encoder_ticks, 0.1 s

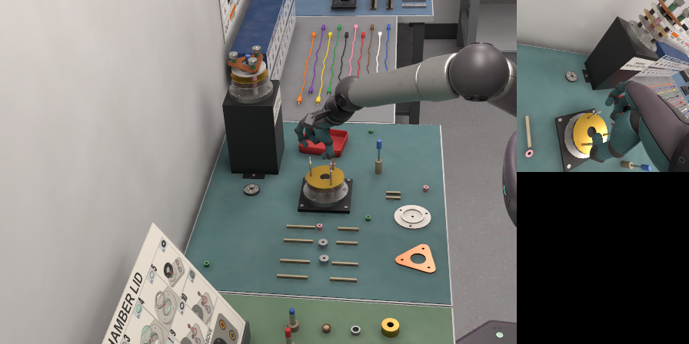R joints -49 53 -65 104 55 24 3, 590 -28 156, 1 1 -100, 78 -63 0, 34, tips 15 13 110, 15 81 112, 6 43 74, -10 41 66, -21 39 59. Torso joints 756. Base. Camera 308 1378 1180, 23 -77 -60, -97 -23 -8
1487,2654,1314,3231,2669,2324,2078,34,15,13,110,15,81,112,6,43,74,-10,41,66,-21,39,59,756,0,0,2048

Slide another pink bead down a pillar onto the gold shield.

1394,2755,1210,3208,2647,2435,2272,38,15,10,113,15,84,115,6,43,74,-10,41,66,-21,39,59,756,0,0,2048
